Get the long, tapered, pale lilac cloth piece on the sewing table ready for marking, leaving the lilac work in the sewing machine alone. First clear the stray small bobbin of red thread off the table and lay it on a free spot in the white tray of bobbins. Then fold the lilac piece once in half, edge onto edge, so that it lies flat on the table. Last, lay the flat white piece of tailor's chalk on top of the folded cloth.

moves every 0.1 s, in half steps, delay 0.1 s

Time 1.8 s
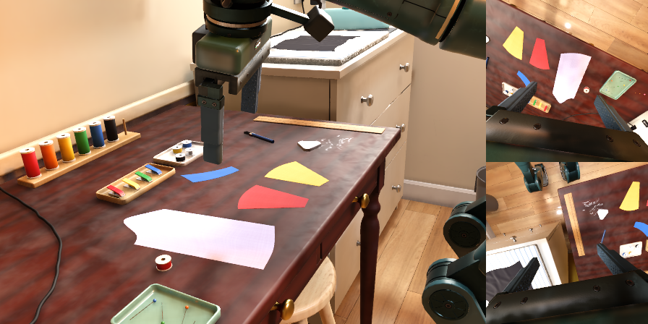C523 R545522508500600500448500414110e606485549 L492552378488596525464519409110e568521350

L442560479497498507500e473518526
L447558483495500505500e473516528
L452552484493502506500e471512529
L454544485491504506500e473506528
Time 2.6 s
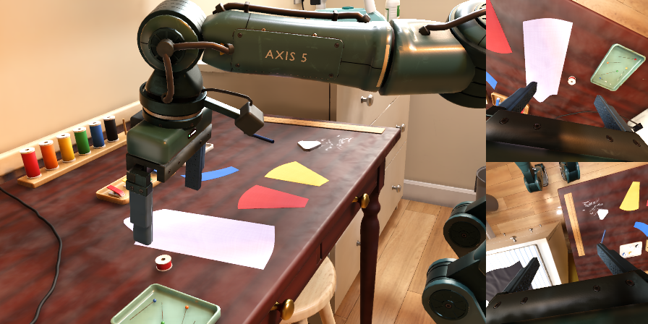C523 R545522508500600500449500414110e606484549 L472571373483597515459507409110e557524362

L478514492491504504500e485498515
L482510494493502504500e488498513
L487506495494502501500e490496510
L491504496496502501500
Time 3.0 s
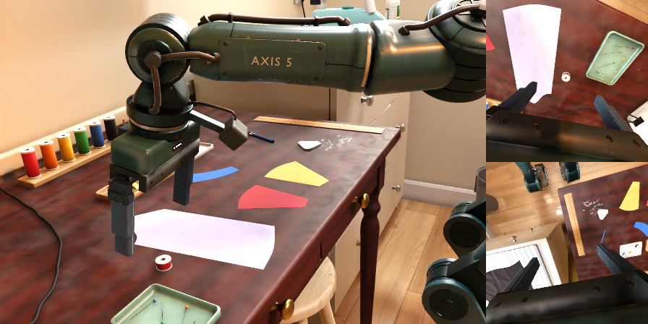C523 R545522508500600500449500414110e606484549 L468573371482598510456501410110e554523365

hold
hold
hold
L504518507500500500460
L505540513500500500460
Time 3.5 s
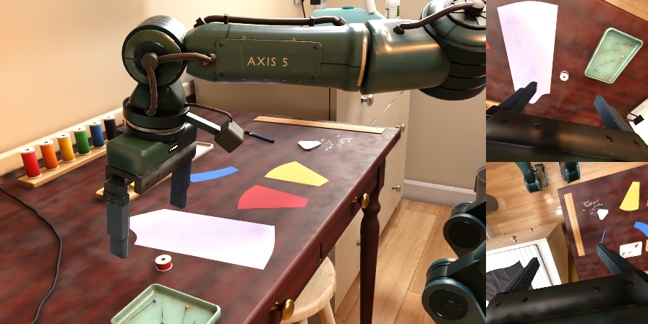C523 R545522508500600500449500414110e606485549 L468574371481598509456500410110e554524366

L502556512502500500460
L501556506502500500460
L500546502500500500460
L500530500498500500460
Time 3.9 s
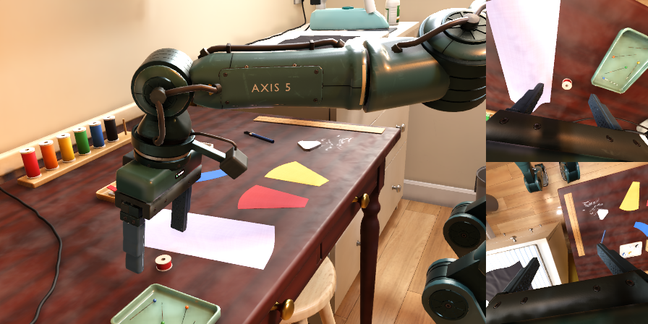C523 R545522508500600500449500414110e606485549 L469585373482598510456501410077e554528367

L500516498500500500468
hold
hold
hold
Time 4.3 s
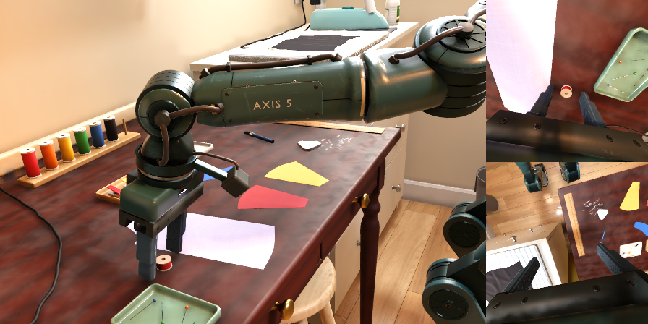C523 R545522508500600500449500414110e606485549 L468588373482598510455501410041e554529368

L500498500498500500474
hold
hold
hold
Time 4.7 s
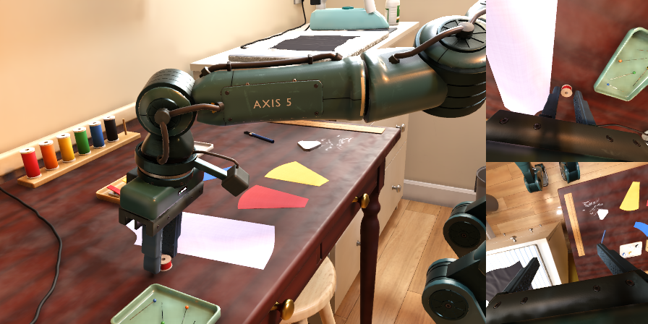C523 R545522508500600500449500414110e606485549 L468588373482598509455500410020e554529368

hold
hold
L500500500502500500494
hold
hold
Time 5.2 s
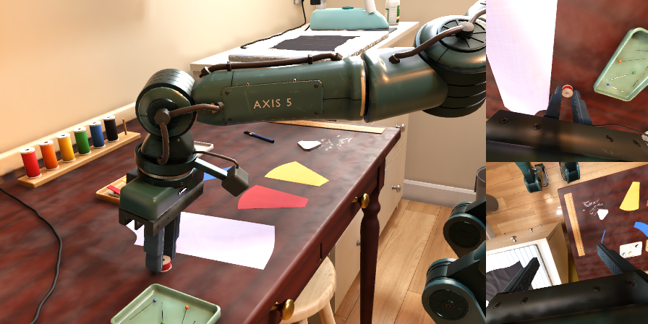C523 R545522508500600500449500414110e606485549 L468588373482598510456501410019e554529368

hold
hold
L500480500
L501456504
L501430516500498500500
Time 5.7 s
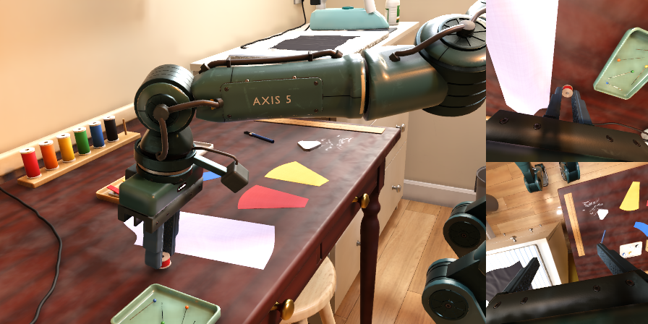C523 R545522508500600500449500414110e606485549 L468583373482598510456501410019e554527367

L503422532500496500500
L503440561500490500500
L504470587500484500500
L506494603500480500500
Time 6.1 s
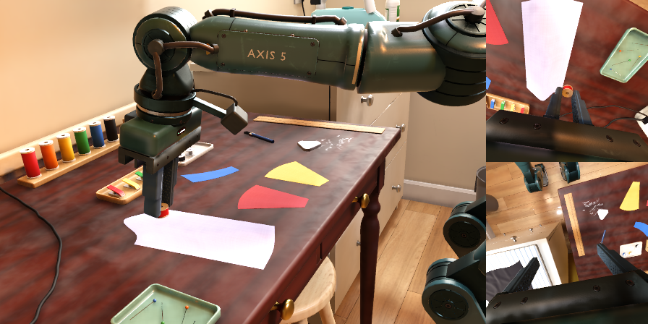C523 R545522508500600500449500414110e606485549 L469571385481598508462500407019e553526367

L504504605500478500500
L504508605502478500500
L504510605502478500500
L504510605500478500500
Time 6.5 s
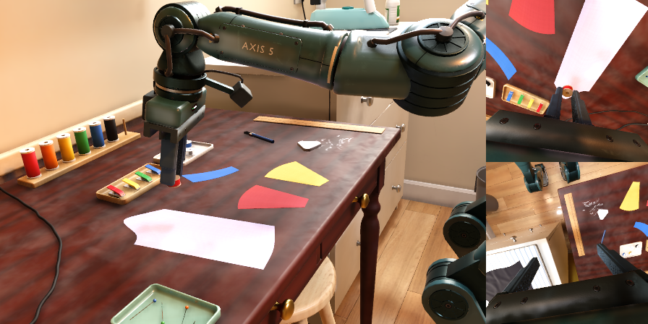C523 R545522508500600500449500414110e606485549 L470572408479598505478500403018e550531376

L504510605500478500500
L504508605502480500500
L504508604502480500500
L504510604500478498500
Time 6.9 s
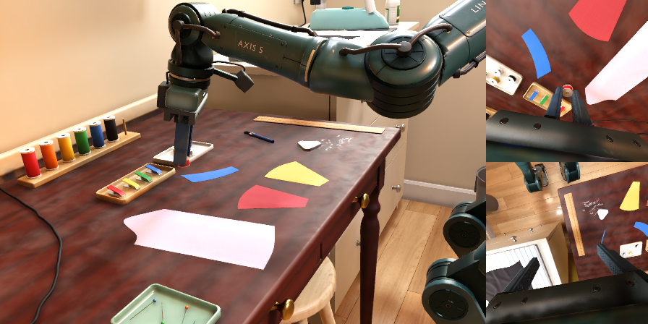C523 R545522508500600500449500414110e606485549 L471574430479598502493500400018e546535390

L504510605500478500500
L504510605500478500500
L506508603500478500500
L505508599500480500500
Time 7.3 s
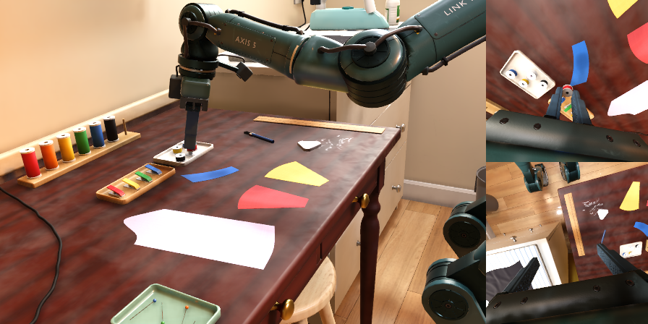C523 R545522508500600500449500414110e606485549 L472575452479598498509500400018e543535408

L503508593500482500500
L503506579500484500500
L504504565500486500500
L501504545500490500500
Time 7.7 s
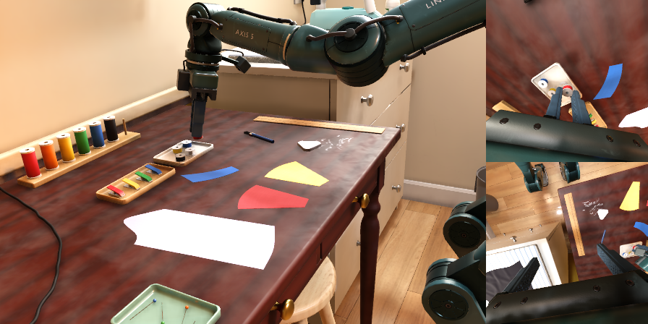C523 R545522508500600500449500414110e606485549 L473576470480598495522499402018e542532425

L500502531
L501502516500498500500
L501500506
hold
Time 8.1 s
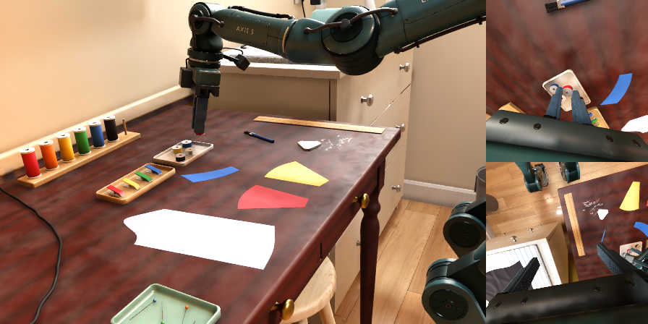C523 R545522508500600500449500414110e606485549 L473577474480598494524499403018e542530429

hold
hold
L495514495502502502500
L492530491
L494540493502502500500
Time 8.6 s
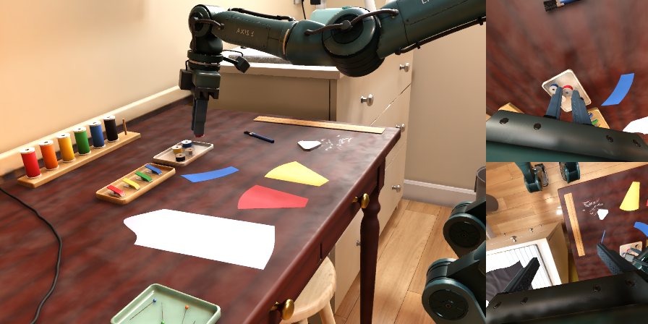C523 R545522508500600500449500414110e606485549 L472580473479598495523500403018e543531428

L498538498
L500532498
L500522498
L500516500
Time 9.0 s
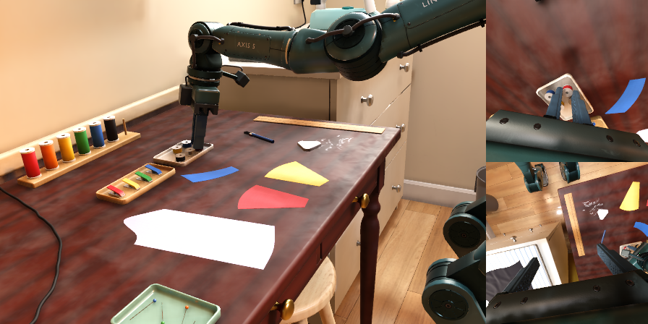C523 R546522508500600500449500414110e606485549 L472585473479598496523500403018e543533429

hold
hold
hold
L498502500500500500500
hold
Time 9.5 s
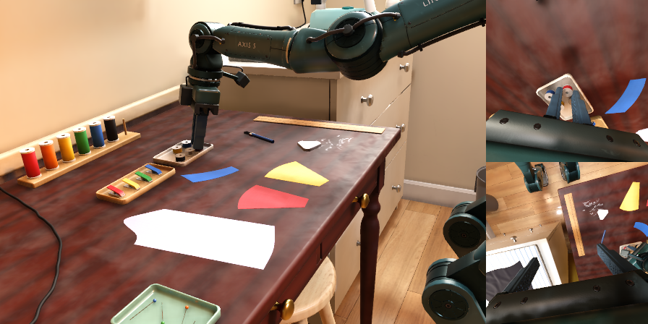C523 R546522508500600500449500414110e606485549 L472585473479598495523500403018e543532429

hold
hold
L500500500
hold
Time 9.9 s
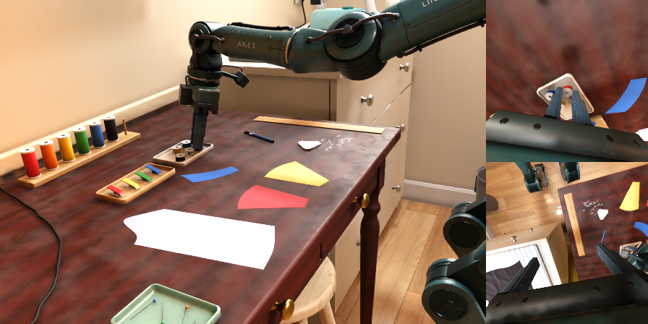C523 R545522508500600500448500414110e606485549 L472585473479598495523500403018e543532429

hold
hold
L500500500500500500510
L500500500500500500507
hold
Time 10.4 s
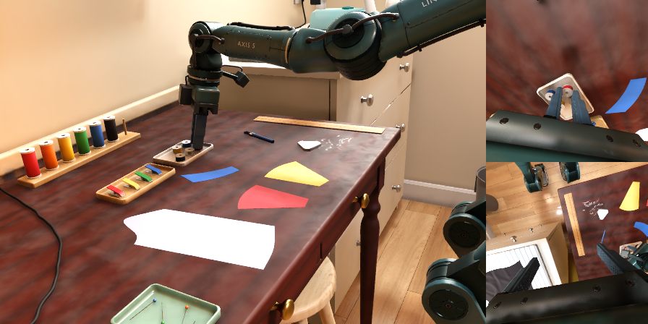C523 R545522508500600500449500414110e606485549 L472585473479598495523500403024e543532429

hold
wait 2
L502488498502500498500
L503470493502498498521
L507446476502496500500
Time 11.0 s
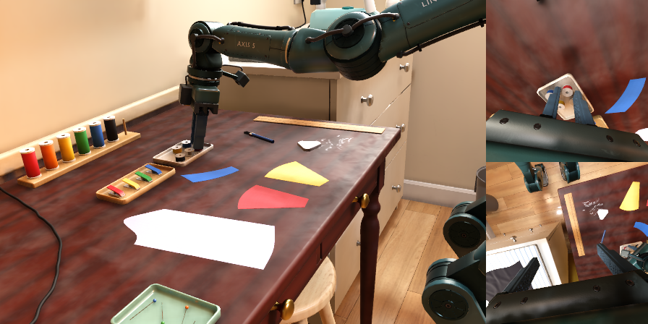C523 R545522508500600500449500414110e606485549 L472583473480598496523500403025e543532428

L515436454502492500500
L523454426503482495500
L527480406503474493500
L531498395505470493500
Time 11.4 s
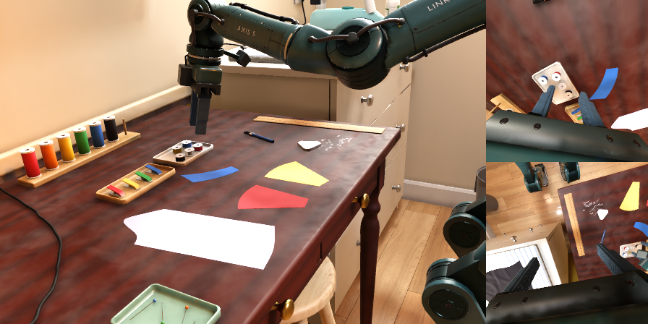C523 R545522508500600500449500414110e606485549 L476573461482598496532502405046e543536414

L533504395505468495500
L531506397505468493500
L531506397505468493500
L531506397505468493500
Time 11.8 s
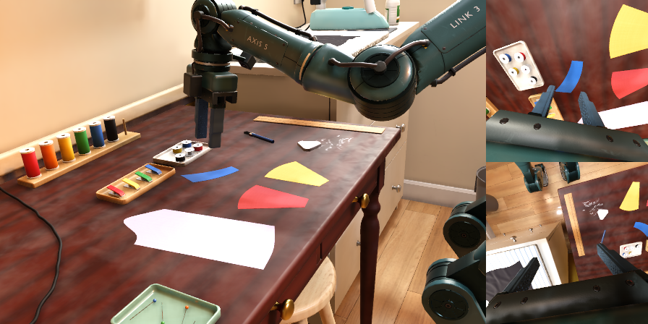C523 R545522508500600500449500414110e606485549 L482573439487599496553503415046e548542397

L531506397503468493500e530506418
L531504397503468493500e530488408
L529504398505470495500e532472399
L530504400505470495500e535468407
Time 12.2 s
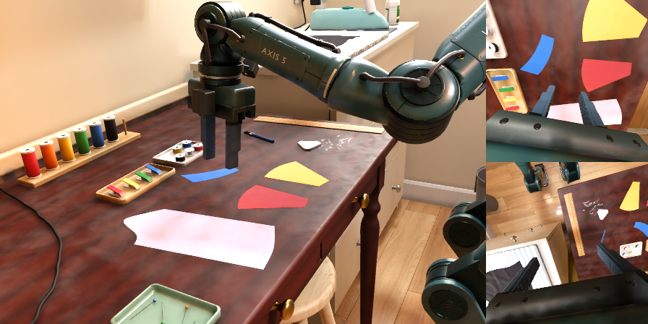C523 R545522508500600500449500414110e606485549 L488575417492600497572503430046e555541377

L530504402505470493500e539462412
L529504406505472493500e539464424
L526504411505472495500e540470436
L523504426503476495500
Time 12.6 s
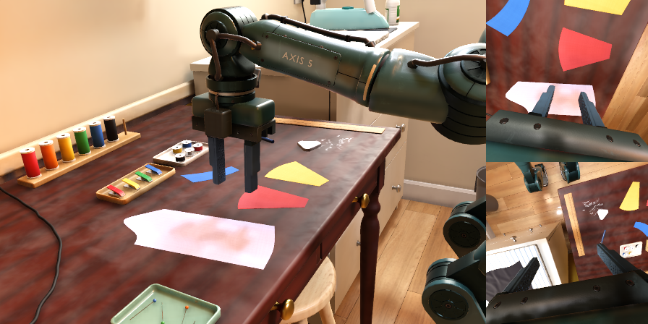C523 R545522508500600500449500414110e606485549 L495576396497600499585502447046e563534361

L518502439501482496500
L513502456502488498500
L510502469502490498500
L505502485
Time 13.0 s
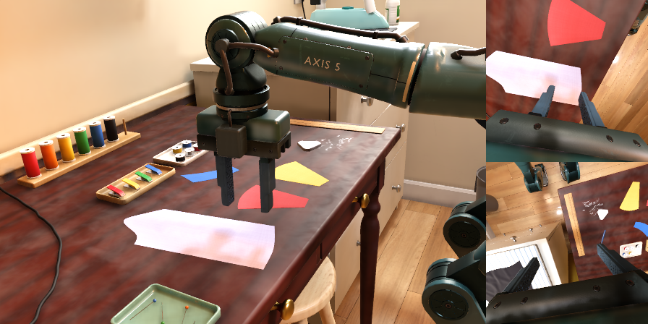C523 R545522508500600500449500414110e606485549 L498577384499600501591501459046e568531355

hold
hold
hold
L502518500
L502538498
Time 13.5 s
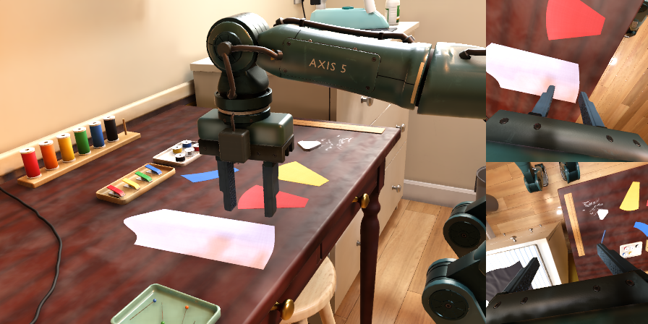C523 R545522508500600500449500414110e606485549 L499577382500600501592500460046e568532355

L503552497
L503550497498500500500
L503540495
L502528498
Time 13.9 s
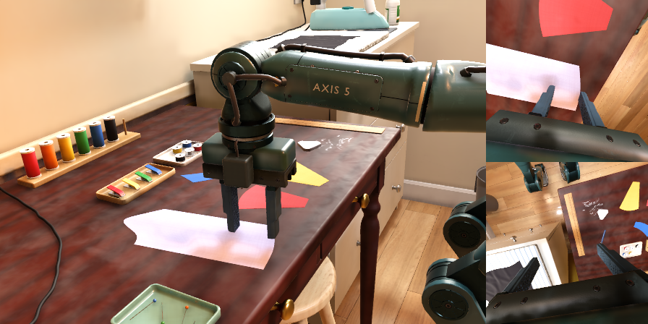C523 R545522508500600500449500414110e606485549 L499587382500600500592500460046e570535356

L500514500
hold
L500504500
hold
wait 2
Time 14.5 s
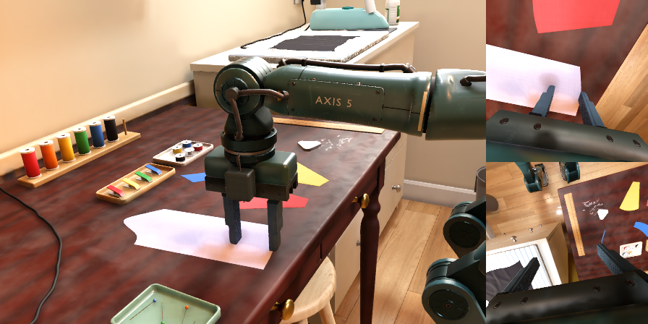C523 R546522508500600500449500414110e606485549 L500589382500600500592500460046e570536356

L500506500500500498493
hold
hold
L502506500500500500497
L502508500
